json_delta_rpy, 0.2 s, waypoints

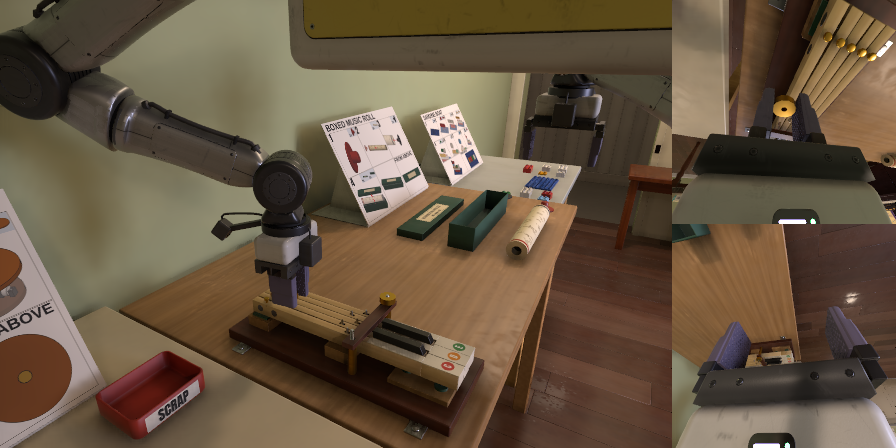R 517 24 270, 0 0 -100, 0 -100 0, 94. L 92 309 115, 0 0 -100, 99 15 0, 25. Camera -351 -65 455, 78 51 -37, 54 -84 -1

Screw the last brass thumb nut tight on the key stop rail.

{"right": {"position": {"x": 0.0, "y": -0.2, "z": 0.1}}, "left": {"position": {"x": -1.2, "y": -40.8, "z": 2.0}, "rotation": {"roll": 0.2, "pitch": -0.2, "yaw": -3.4}, "grip": 0.23}}
